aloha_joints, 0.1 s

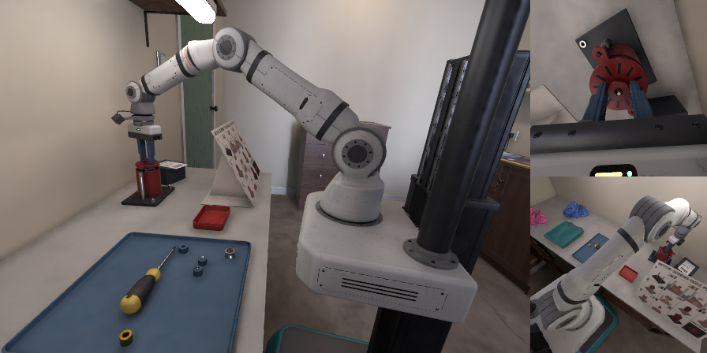R joints 11 52 62 0 65 -88, 740 -126 925, 0 0 -100, 98 -22 0, 29. Torso joints 484. Base. Camera 156 613 1164, 19 -93 -31, -97 -22 6
[0.183, 0.914, 1.088, 0.002, 1.143, -1.535, 0.26, 0.484, 0.000, 0.000, 0.000]

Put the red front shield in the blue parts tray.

[0.183, 0.907, 1.083, 0.002, 1.155, -1.535, 0.00, 0.484, 0.000, 0.000, 0.000]
